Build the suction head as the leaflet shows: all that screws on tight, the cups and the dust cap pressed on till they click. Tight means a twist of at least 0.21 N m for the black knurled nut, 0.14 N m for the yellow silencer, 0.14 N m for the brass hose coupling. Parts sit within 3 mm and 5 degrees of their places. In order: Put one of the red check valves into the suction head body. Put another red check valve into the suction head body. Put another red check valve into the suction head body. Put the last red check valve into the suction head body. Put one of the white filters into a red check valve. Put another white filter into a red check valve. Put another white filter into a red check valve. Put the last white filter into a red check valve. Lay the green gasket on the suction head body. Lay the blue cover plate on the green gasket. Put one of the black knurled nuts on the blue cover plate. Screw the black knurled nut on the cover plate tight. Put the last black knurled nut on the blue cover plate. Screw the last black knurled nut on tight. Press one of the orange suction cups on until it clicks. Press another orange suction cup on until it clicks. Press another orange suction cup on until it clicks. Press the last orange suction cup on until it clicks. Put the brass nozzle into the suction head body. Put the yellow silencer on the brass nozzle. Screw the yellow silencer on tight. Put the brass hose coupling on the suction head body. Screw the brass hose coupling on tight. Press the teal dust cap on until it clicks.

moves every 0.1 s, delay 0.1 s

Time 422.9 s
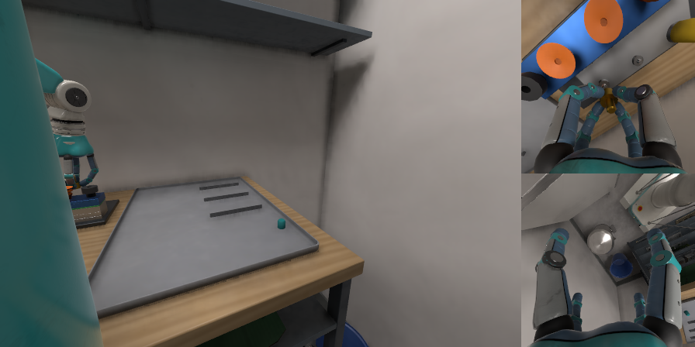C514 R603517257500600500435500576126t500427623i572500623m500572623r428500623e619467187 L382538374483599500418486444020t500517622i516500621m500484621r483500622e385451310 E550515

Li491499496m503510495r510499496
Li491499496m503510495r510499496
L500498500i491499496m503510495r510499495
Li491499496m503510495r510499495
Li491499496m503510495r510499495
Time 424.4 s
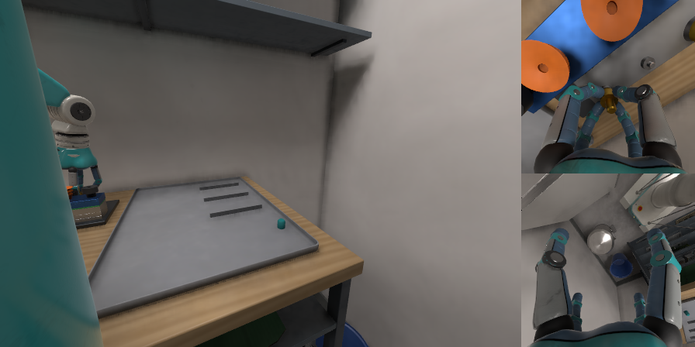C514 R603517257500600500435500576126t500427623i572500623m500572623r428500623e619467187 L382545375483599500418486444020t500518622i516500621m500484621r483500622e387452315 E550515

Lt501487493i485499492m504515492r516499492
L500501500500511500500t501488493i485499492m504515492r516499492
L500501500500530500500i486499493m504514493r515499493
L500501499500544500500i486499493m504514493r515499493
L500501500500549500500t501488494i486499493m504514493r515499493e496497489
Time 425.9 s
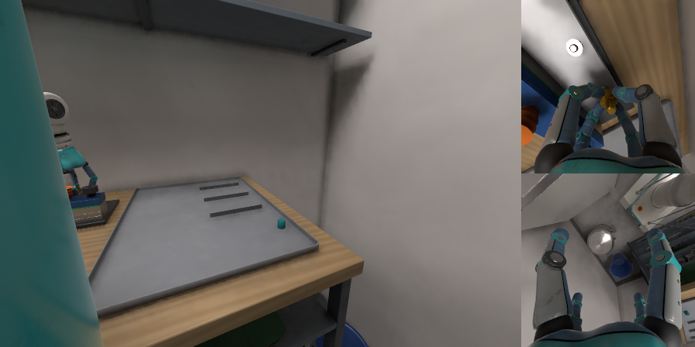C514 R603517257500600500435500576126t500427623i572500623m500572623r428500623e619467187 L382545374499599516435487575019t500517621i516500621m500484620r483500621e384450307 E550515

Lt500500499i499500500m500501500r501500500
Lt500501500i501500500m500499500r499500500
Lt500502500i502500500m500497500r497500500
Lt500503500i503500500m500496500r496500500
Lt500503500r497500500
Lt500501500i502500500
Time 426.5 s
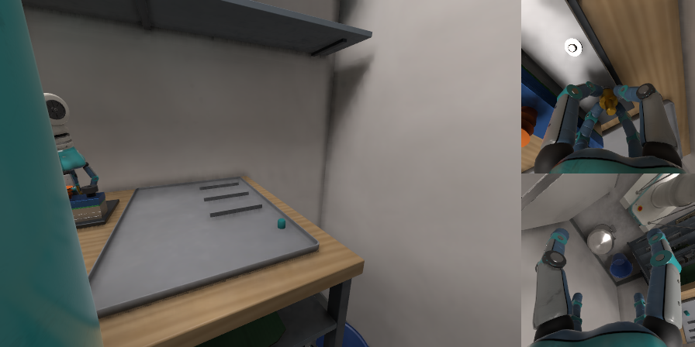C514 R603517257500600500435500576126t500427623i572500623m500572623r428500623e619467187 L382546374499599516436487575025t500520621i519500622m500481621r481500622e384450307 E550515

hold
L500498500498494499500t500501500i502500500m500498500r498500500
L500498500494483498500t500503501i503500501m500497501r497500501
L499499500491475497500t500504501i504500501m500496501r496500501
L499499501489473497500t500503501m500496502
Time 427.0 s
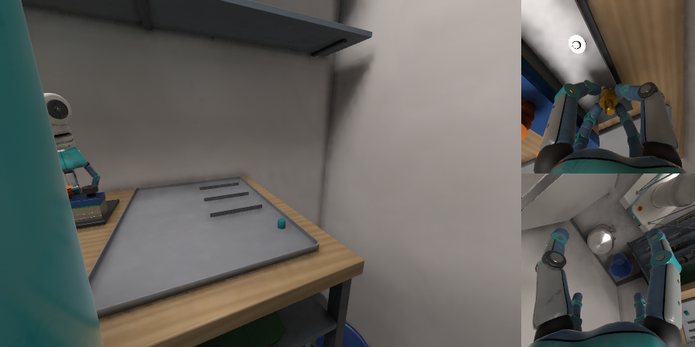C514 R603517257500600500435500576126t500427623i572500623m500572623r428500623e619467187 L383546375499599512427491568031t500522622i522500622m500478621r478500622e385450309 E550515

L499499501492466497500t500502501
L500499500496455498500i502500501
L500498499499447499500r499500501
L499498499500445500500
L500499500500445500500
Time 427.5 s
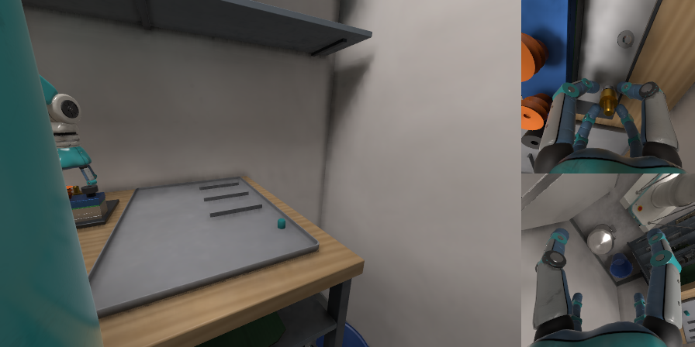C514 R603517257500600500435500576126t500427623i572500623m500572623r428500623e619467187 L382546375500600500400500499038t500526623i526500623m500475623r475500623e389449316 E550515

L500499500500444499500
L500498500500444499500
L500498499500445500500
L500499499500445500500
L500499500500445499500
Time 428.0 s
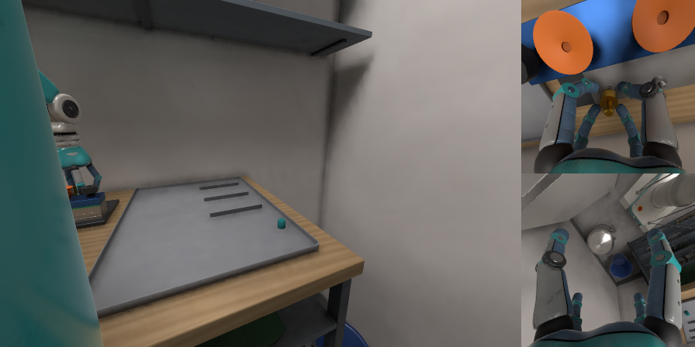C514 R603517257500600500435500576126t500427623i572500623m500572623r428500623e619467187 L382546375500600500451500413038t500526623i526500623m500475623r474500623e392446319 E550515

L500498500500444499500
L499498500500444500500
L500499500500445500500
L500499500500444499500
L500498499500444499500
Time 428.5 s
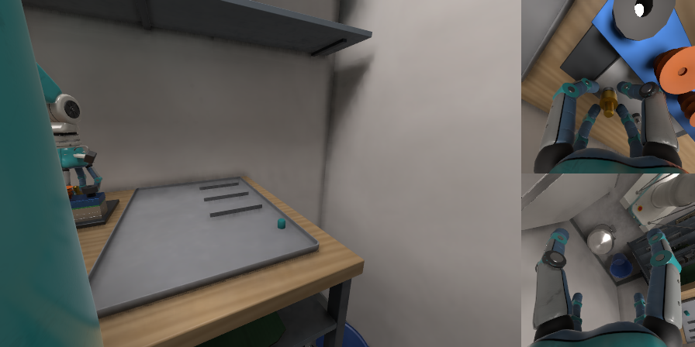C514 R603517257500600500435500576126t500427623i572500623m500572623r428500623e619467187 L382546375499600500552501414038t500526623i526500623m500475623r474500623e394444321 E550515

L499498499500445500500
L500499500499445500500
L500499500500444499500
L500498500500456500500t500492500i491500500m500508500r509500500
L499498499500479500500t500488500i488500500m500512500r513500500
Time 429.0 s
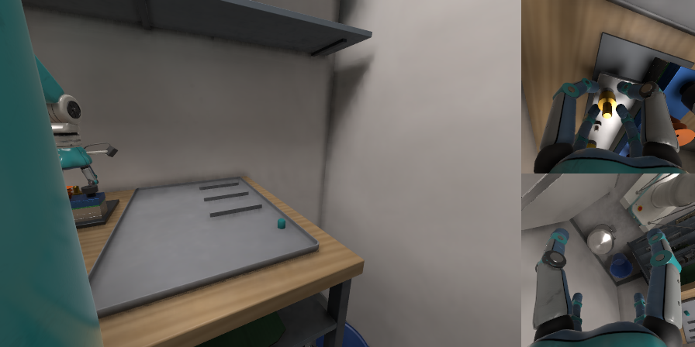C514 R603517257500600500435500576126t500427623i572500623m500572623r428500623e619467187 L382546375500600500600500503038t500526623i526500623m500475623r474500623e397443323 E550515

Lt500489500i488500500m500512500
Lt500497498i494500497m500506497r507500497
Lt500495496i488500493m500512493r512500493
Lt500489493i481500488m500519488r519500488
L500498500500513500500t500488494i481500489m500520489
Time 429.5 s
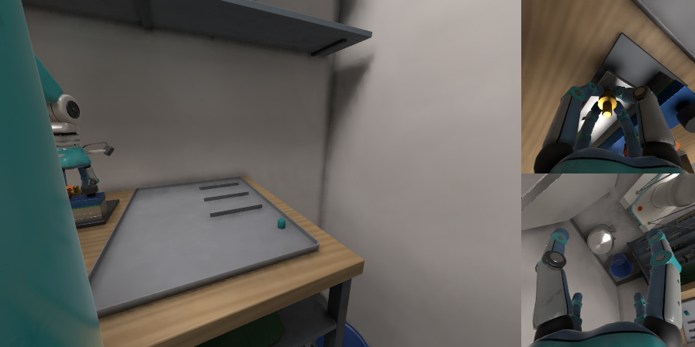C514 R603517257500600500435500576126t500427623i572500623m500572623r428500623e619467187 L382546375500600500598500522021t500517622i518500623m500482623r484500623e398443324 E550515

L500497500500536500500t500489494
L500497500500551500500m500519490
L500497500501556500500
L500497500501557500500
L500497500501557500500e493504494
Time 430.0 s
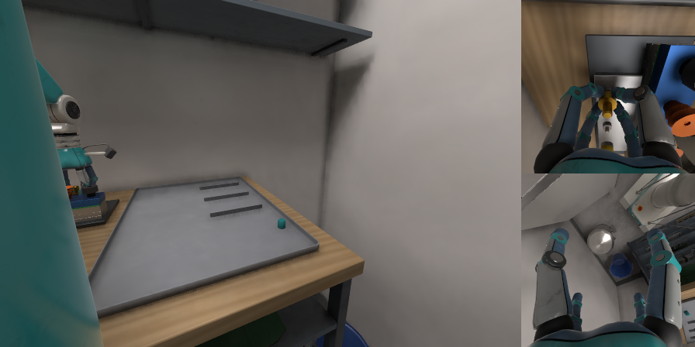C514 R603517257500600500435500576126t500427623i572500623m500572623r428500623e620467187 L382546374500600500590500456019t500515622i517500622m500483622r484500623e396444323 E550515

L501497501500556500500
L501497501500556500500
L501497501501557500500
L501497501501557500500
L501497501500557500500
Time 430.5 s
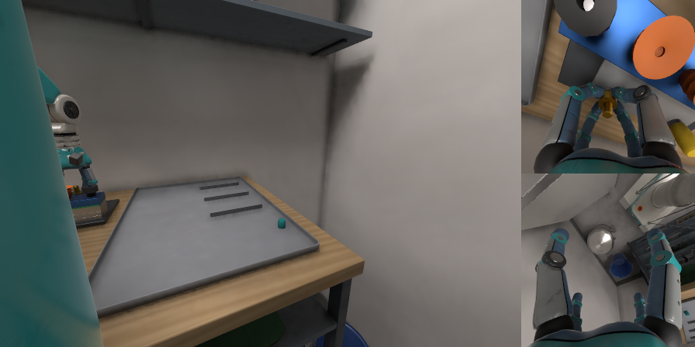C514 R603517257500600500435500576126t500427623i572500623m500572623r428500623e620467187 L382546374500600500504500400019t500516622i516500622m500483622r484500623e393446320 E550515

L501497501500556500500
L501497500501556500500
L501496500501557500500
L501497500500557500500
L501497500500557501500
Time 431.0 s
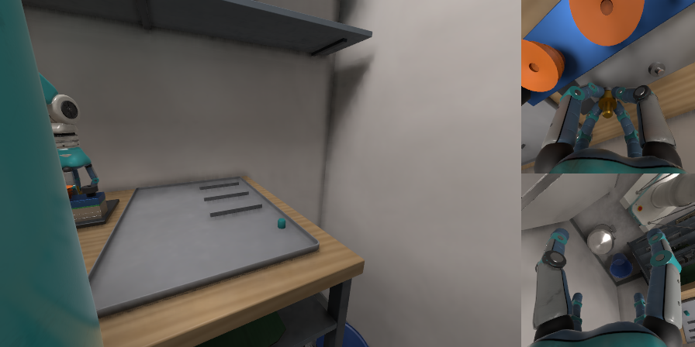C514 R603517257500600500435500576126t500427623i572500623m500572623r428500623e620467187 L382546374500600500414500448019t500516622i517500622m500483622r484500623e391448318 E550515

L501496500501557501500
L501497500500557500500e493507493
L501497500500556500500
L501496499500556500500
L501496499500556500500
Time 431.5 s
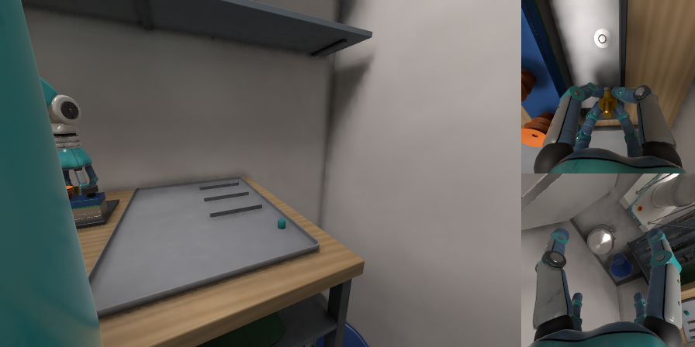C514 R603517257500600500435500576126t500427623i572500623m500572623r428500623e620467187 L382547375500600500414500551019t500516622i517500622m500483622r484500622e388451315 E550515

L500497499500557500500
L500496499501544500500
L500496499501521500500
hold
hold
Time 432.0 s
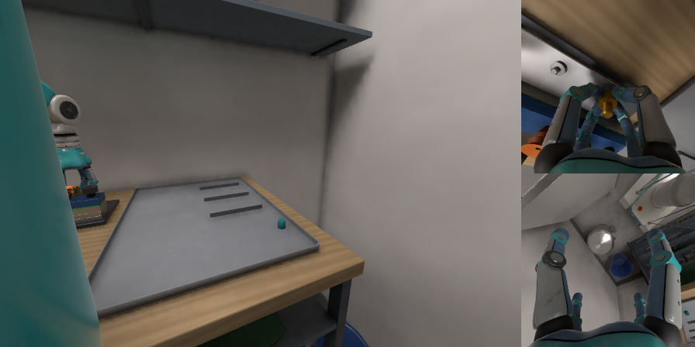C514 R603517257500600500435500576126t500427623i572500623m500572623r428500623e620467186 L382547375500600500479500598019t500516622i517500622m500483622r484500622e386454313 E550515

L500496499500500500500
hold
Lt500495497i491500495m500510495r509500495
Lt500499500i499500500m500501500r501500500
Lt500501500i501500500m500499500r499500500
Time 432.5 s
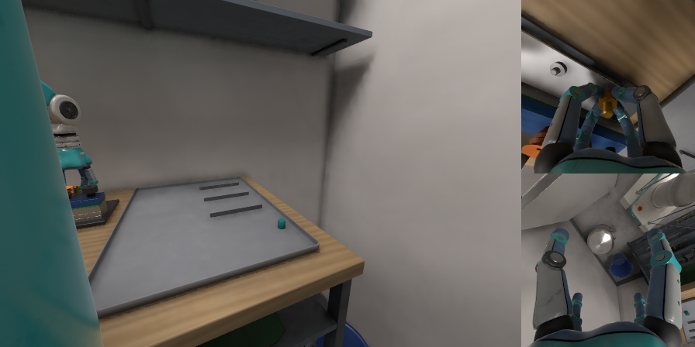C514 R603517257500600500435500576126t500427623i572500623m500572623r428500623e620467186 L382547375500600500479500598020t500516622i517500622m500483622r484500623e386454313 E550515

Lt500502500i502500500m500497500r498500500
Lt500503499i503500499m500497499r497500499
hold
Lt500502500i502500500m500498500r497500500
Lt500502501i502500501m500498501r497500501
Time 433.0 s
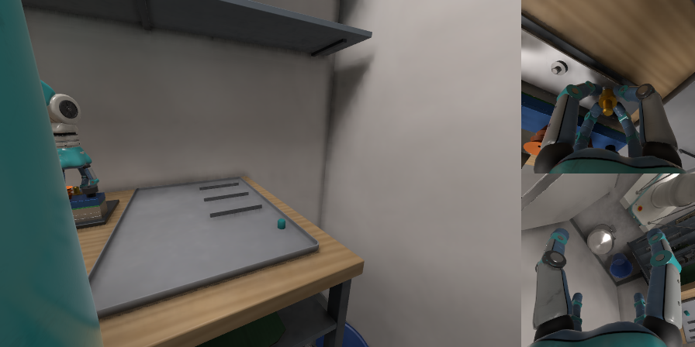C514 R603517257500600500435500576126t500427623i572500623m500572623r428500623e619467187 L382546375500600500479500598027t500520622i520500622m500479622r481500622e386454313 E550515

L500499500500487500500t500502501i502500501r497500501
L499499500500464500500t500502501
L499499500499449500500m500499500
L500499500500444499500i501500500
L500498500500444499500t500501500
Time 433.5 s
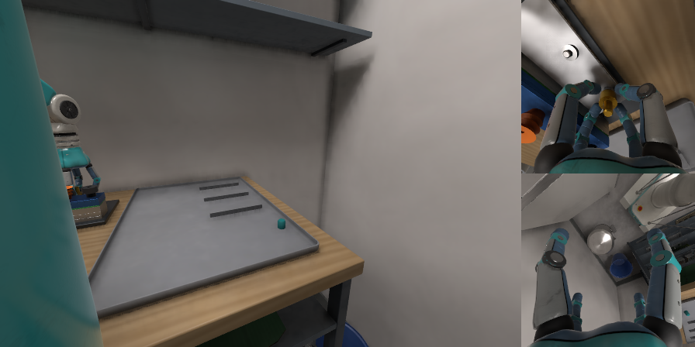C514 R603517257500600500435500576126t500427623i572500623m500572623r428500623e619467187 L382546375500600500438500578031t500522623i522500623m500478623r477500623e387452315 E550515

L500498500500444500500
L500498500500444500500
L500499499500443499500
L500499499500443499500
L500499500499444500500
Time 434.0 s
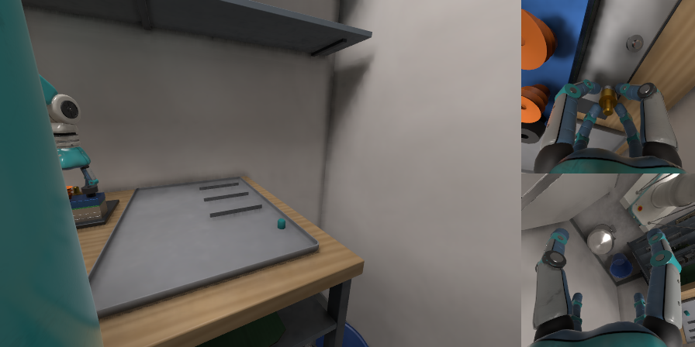C514 R603517257500600500435500576126t500427623i572500623m500572623r428500623e619467187 L382546375500600501401500483033t500523623i523500623m500477623r477500623e389449317 E550515

L500498500499444500500
L500498500500443499500
L500498499500443499500
L499499499500444500500
L499499500500444500500
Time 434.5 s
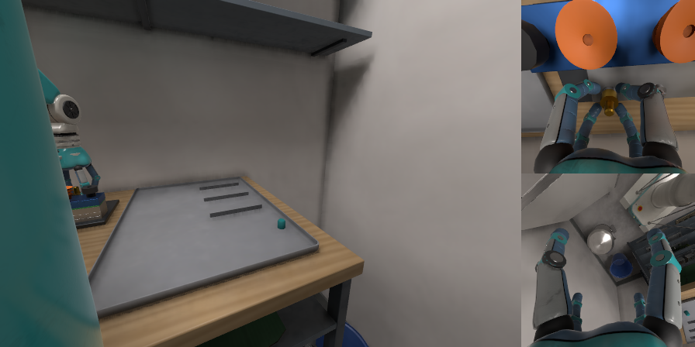C514 R603517257500600500435500576126t500427623i572500623m500572623r428500623e619467187 L382546375500600500468500405033t500523623i523500623m500477623r477500623e392446319 E550515

L500498500500443499500
L500498500500444499500
L500499499500444500500e502499502
L500499499499443500500
L500498500500443499500
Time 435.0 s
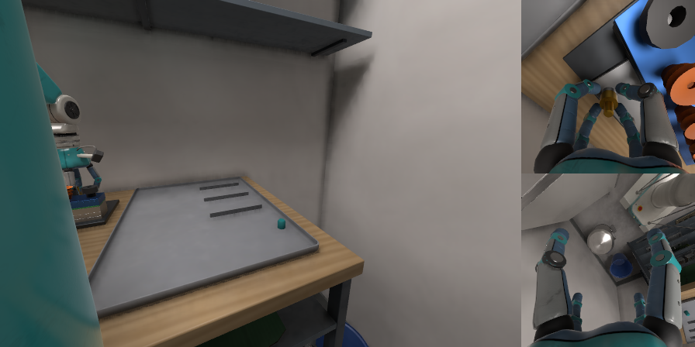C514 R603517257500600500435500576126t500427623i572500623m500572623r428500623e619467187 L382546375499600500567501426033t500523623i523500623m500477623r477500623e395445321 E550515

L499498500500444500500
L500499500500444500500
L500499500500456500500t500492500i492500500m500508500r505500500
L500498499500479500500t500489500i490500500m500510500
L499498499500495500500t500495500i495500500m500505500r505500500
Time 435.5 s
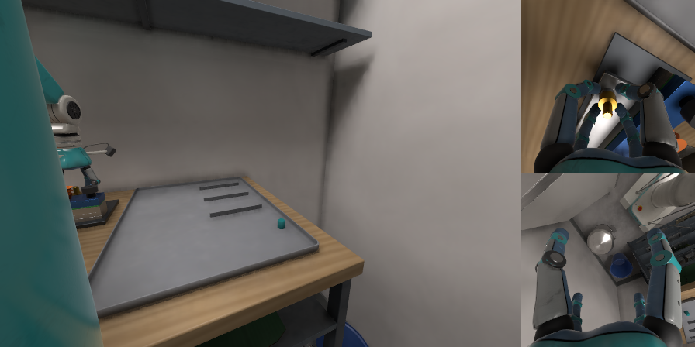C514 R603517257500600500435500576126t500427623i572500623m500572623r428500623e619467187 L382546375499600500599501517030t500522623i522500623m500478623r478500623e397443323 E550515

Lt500496500i494500500m500499500r505500500
Lt500500499i499500500m500499499r506500500
Lt500494498i491500496m500511496r507500497
Lt500489495i483500491m500520491r515500492
Lt500487493i479500488m500522489r518500489
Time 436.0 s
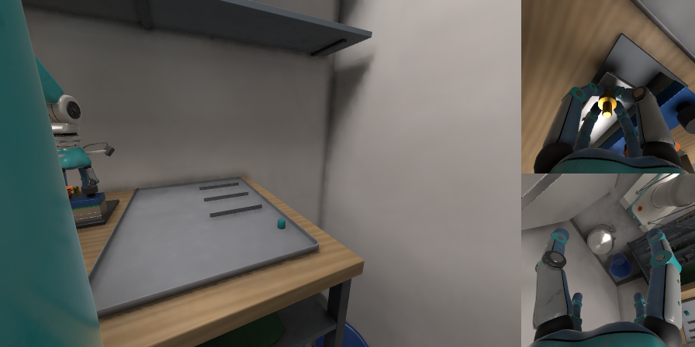C514 R603517257500600500435500576126t500427623i572500623m500572623r428500623e619467187 L382546375499600500598501521022t500516623i517500624m500481624r483500624e397443323 E550515

L500498500500513500500t500489494i483500491m500517492r514500492
L500498500500535500500
L500498500500551500500t500490495
L500498500501556500500
L500498500501556500500t500489494m500518491r515500492
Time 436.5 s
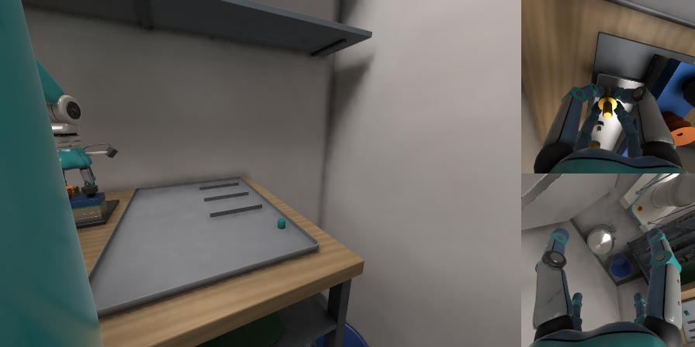C514 R603517257500600500435500576126t500427623i572500623m500572623r428500623e619467187 L382546375499600499597501476019t500515623i516500623m500482623r483500623e396444323 E550515

L499498500500557500500t500490495i484500492m500517492
L499498501500557500500t500488494i482500490m500519490r516500491
L500498501500557500500t500487493i480500489m500521489r518500490
L500498501500557500500t500485492i478500487m500522488r520500488
L500498501501556500500
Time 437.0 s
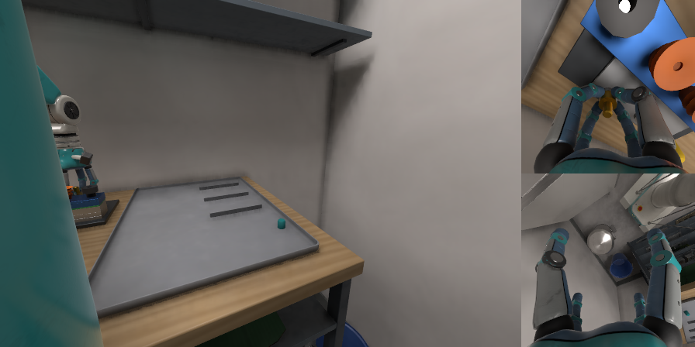C514 R603517257500600500435500576126t500427623i572500623m500572623r428500623e619467187 L382546374500600500525500403019t500515623i516500623m500483623r483500623e394445321 E550515

L500498501501556500500
L500497501501557500500r520500489
L500497501500557501500
L501498501500556501500e494507495
L501497501501556500500
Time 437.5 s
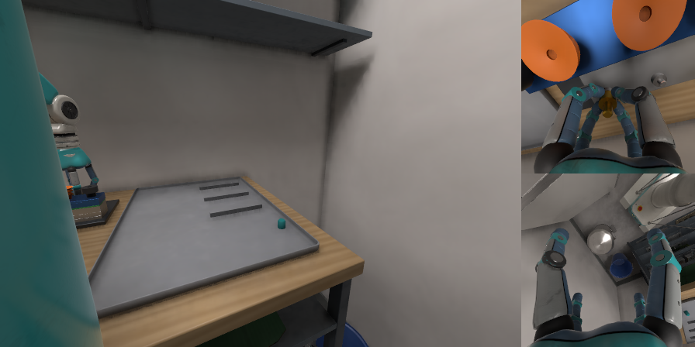C514 R603517257500600500435500576126t500427623i572500623m500572623r428500623e620467187 L382547374500600500427500432019t500515623i516500623m500483623r483500623e391447318 E550515

L501497501501557500500
L501498501500557500500
L501497501500557500500
L501497501501557500500
L501497500501556500500
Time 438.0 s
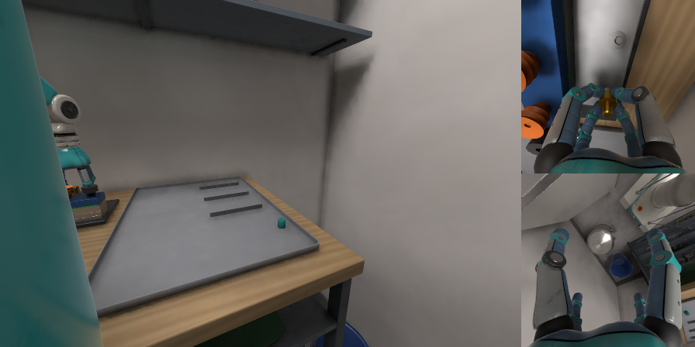C514 R603517257500600500435500576126t500427623i572500623m500572623r428500623e619466187 L382546375500600500405500531019t500515623i516500623m500483623r483500623e388451316 E550515

L501497500500557500500
L501497500500557501500
L501497500501544500500
L501497499501521500500
L500497499500505500500
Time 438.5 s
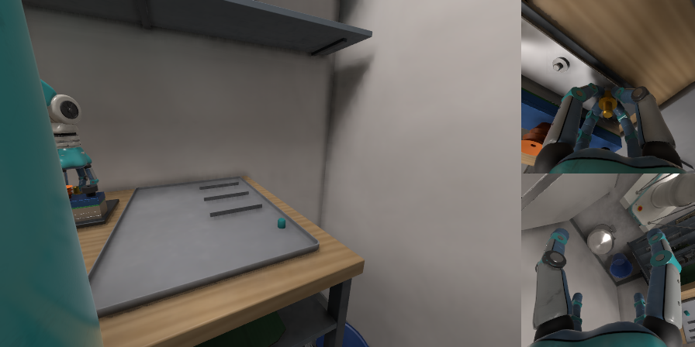C514 R603517257500600500435500576126t500427623i572500623m500572623r428500623e620466187 L382546375500600500475500597019t500515623i516500623m500483623r484500623e386453314 E550515

hold
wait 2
Lt500489494i483500491m501517492r515500492
Lt500496499i494500498m500506498r505500498
Lt500501500i501500500m500499500r499500500
Lt500502500i502500500m500498500r498500500
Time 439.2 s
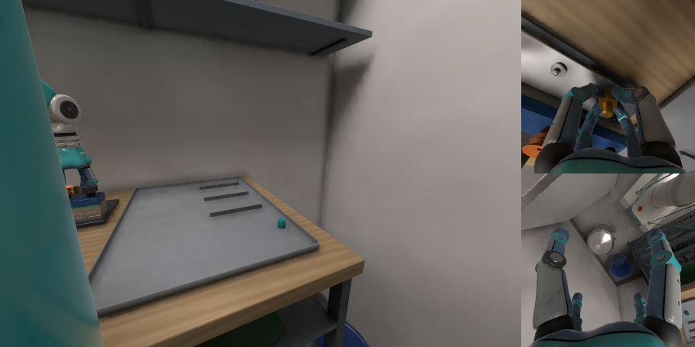C514 R603517257500600500435500576126t500427623i572500623m500572623r428500623e619466187 L382546375500600500479500598020t500516623i516500624m500482624r483500623e386454314 E550515

Lt500503499i503500499m500497499r497500499
Lt500504499i503500499m500496499r496500499
Lt500505500i505500500r496500501
Li504500500r497500501
L500499500500496500500
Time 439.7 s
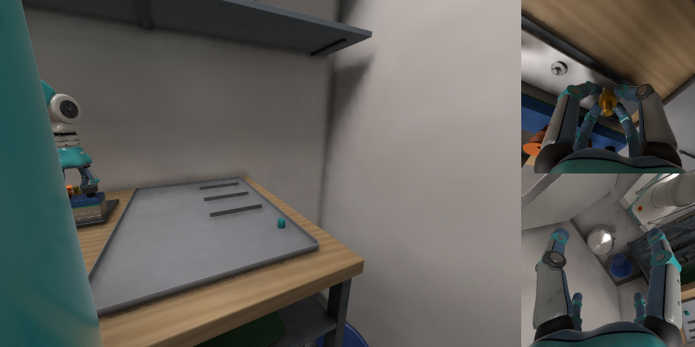C514 R603517257500600500435500576126t500427623i572500623m500572623r428500623e619467187 L382546375500600500479500598029t500521623i521500623m500478623r479500623e386453314 E550515

L500499500500476500500
L500498500500455500500
L500498500500446499500
L500499500500444499500
L500499500500444500500
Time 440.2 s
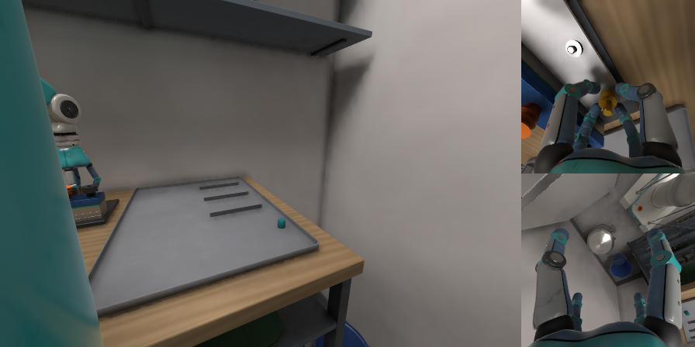C514 R603517257500600500435500576126t500427623i572500623m500572623r428500623e619466187 L382546375500600500430500572032t500523623i523500623m500477623r477500623e387452315 E550515

L500498500500443500500
L500498499500443499500
L500499499500444499500
L500499500499444500500
L500498500500444500500
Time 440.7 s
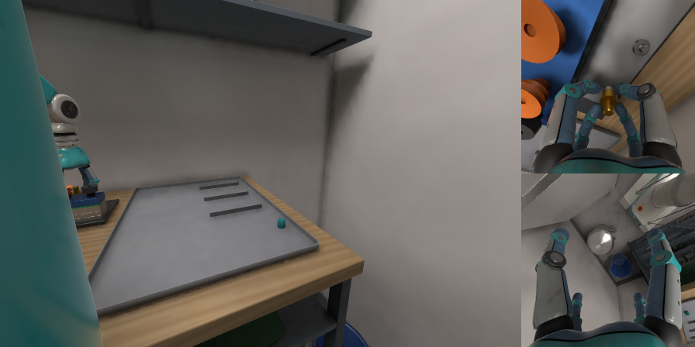C514 R603517257500600500435500576126t500427623i572500623m500572623r428500623e619466187 L382546375500600500404500473032t500523623i523500623m500477623r477500623e390448317 E550515

L499498500500443500500
L499499499500443499500
L500499500500444499500
L500498500500444499500e502498502
L500498500500443500500
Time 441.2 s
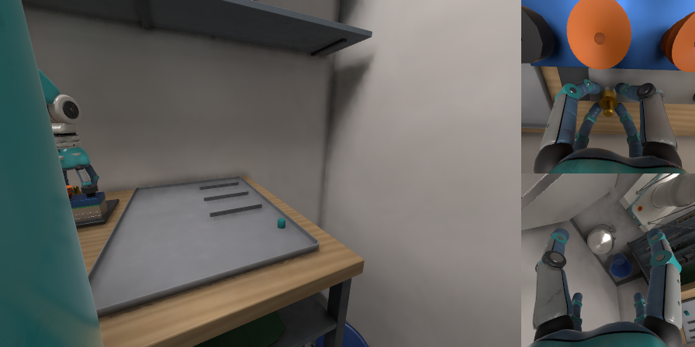C514 R603517257500600500435500576126t500427623i572500623m500572623r428500623e619466187 L382546375500600500478500403032t500523623i523500623m500477623r477500623e393446320 E550515

L500498499500443500500
L500499499500444499500
L500499500500444499500
L500499500499444500500
L500498500499443500500
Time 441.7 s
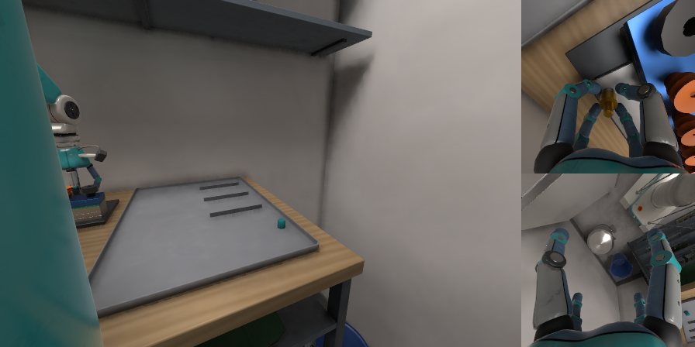C514 R603517257500600500435500576126t500427623i572500623m500572623r428500623e619467187 L382546375500600500575500434032t500523623i523500623m500477623r477500623e395444322 E550515

L500498499500443500500
L499498499500447500500t500496500i496500500m500504500r504500500
L499499500500468499500t500495500i489500500m500510500r505500500
L500499500501489500500t500495500i490500500r505500500
Lt500495500i494500500m500505500r506500500
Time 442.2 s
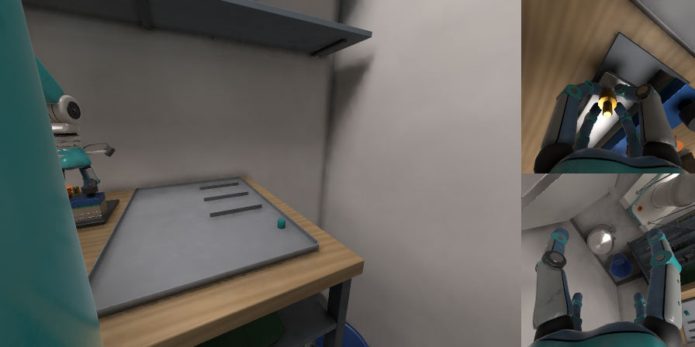C514 R603517257500600500435500576126t500427623i572500623m500572623r428500623e619467187 L382546375500600499598500520026t500520623i520500623m500480623r480500623e397443324 E550515

L501498499500500500500t500495500i499500499m500499499r501500500
Lt500497499i493500497m500507497r505500498
L500499500t500493495i484500492m500517492r513500493
Lt500488492i477500487m500524487r520500488
L500498499500504500500t500487492i476500486m500524486r521500487
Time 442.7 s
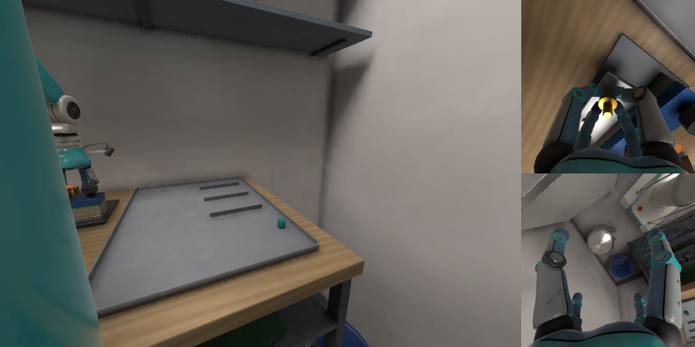C514 R603517257500600500435500576126t500427623i572500623m500572623r428500623e619467187 L382546375499600500598501521020t500516623i516500624m500482623r483500623e397443324 E550515

L500498500500524500500t500489494i479500488m500522489r519500490
L500498500500545500500t500490495i481500490m500519490r516500492
L500497500500555500500t500492496i483500491m500517492r514500493
L500498500500557500500
L500498500500557500500t500491496i482499491m500519491r516499492
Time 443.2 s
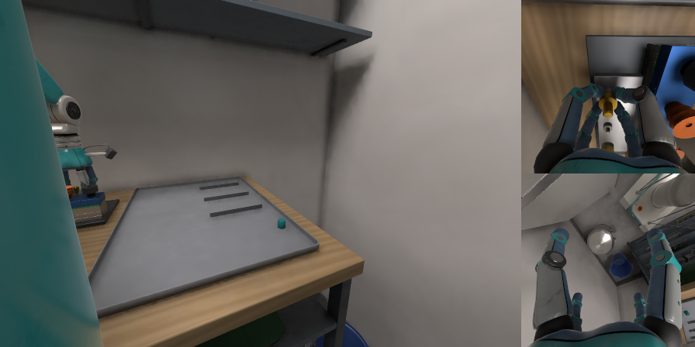C514 R603517257500600500435500576126t500427623i572500623m500572623r428500623e620467187 L382547375499600500590500455019t500516622i516500623m500483623r483500623e396444323 E550515

L500497500501556500500i482499491r516499492
L500498500501556500500t500491496i483499492m500517492r515499493
L500498500500557500500t500489495i481499490m500519490r517499491
L500498500500557500500t500488494i479499489m500521489r519499490
L500498501500556500500t500487493i478499487m500523487r521499488e493506494
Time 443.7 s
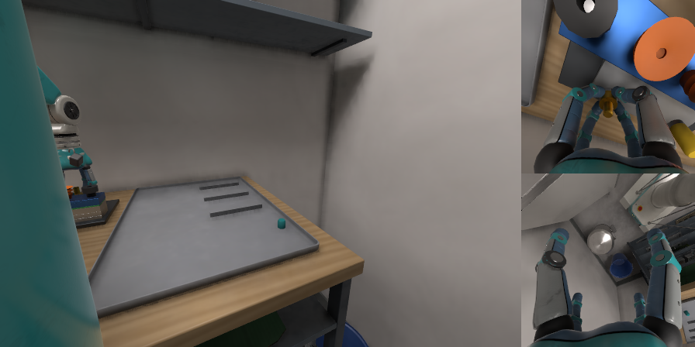C514 R603517257500600500435500576126t500427623i572500623m500572623r428500623e619467187 L382547374500600500504500400019t500516623i515500624m500483623r483500623e394445321 E550515

L500497501501556501500i478499487r521499488
L500498501501557501500i478499487r521499488
L500498501500557500500i478499487
L500497501500556500500
L500497501501557500500
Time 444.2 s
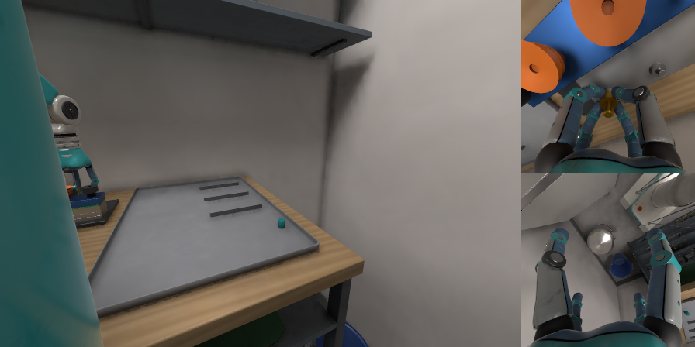C514 R603517257500600500435500576126t500427623i572500623m500572623r428500623e619467187 L382547374500600500414500448019t500516623i515500624m500483623r483500623e390448318 E550515

L500497501501557500500
L501497501501556501500
L501497501501557501500
L501497501500557500500
L501497501500556500500
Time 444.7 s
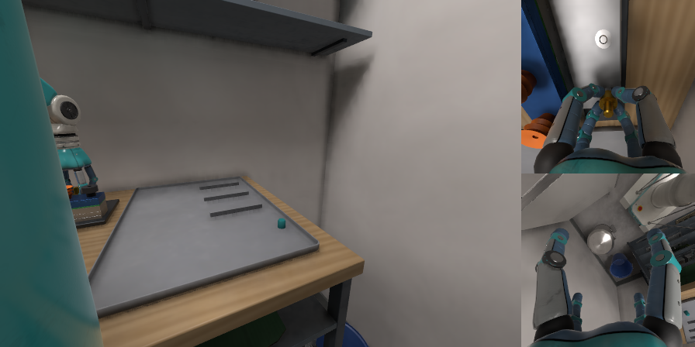C514 R603517257500600500435500576126t500427623i572500623m500572623r428500623e620467187 L382547374500600500414500551019t500516623i515500624m500483623r483500623e388451316 E550515

L501497500501556500500
L501497500501553500500
L501497500500533500500
L501497500500512500500
hold
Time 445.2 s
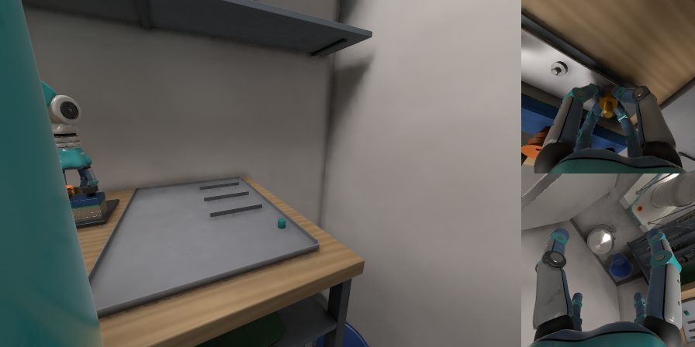C514 R603517257500600500435500576126t500427623i572500623m500572623r428500623e620467187 L382547375500600499479501598019t500516623i515500624m500483623r483500623e386454314 E550515

hold
Lt500490495i482499491m500517491r516499492
Lt500496499i494500498m500506498r506500498
Lt500501500i501500500m500499500r499500500
Lt500502500i502500500m500498500r498500500
Lt500503499i502500499m500497499r497500499
Lt500504499i503500499m500497499r496500499
Lt500504500i506500499m500496500r496500500
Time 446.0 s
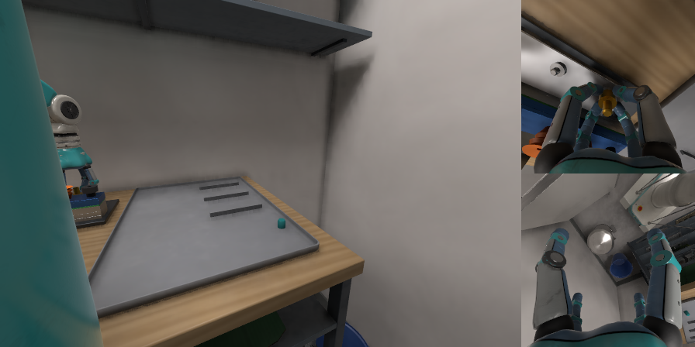C514 R603517257500600500435500576126t500427623i572500623m500572623r428500623e619467187 L382546375500600500480500598024t500518623i519500624m500481624r481500623e386454314 E550515

Lt500503501i505500499m500497500
L499499499500496500500t500502501i503500500
L499499500500476500500
L500498500500455500500
L500498500500445500500i499500500
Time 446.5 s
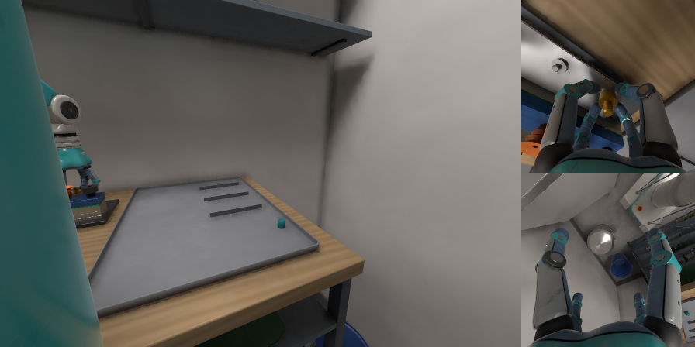C514 R603517257500600500435500576126t500427623i572500623m500572623r428500623e619467187 L382547375500600500465501594032t500523623i524500623m500477623r478500623e386453314 E550515

L500499500500444499500
L500499500500444499500
L499498500500443500500
L500498500500443500500e503496502
L500499499500444499500
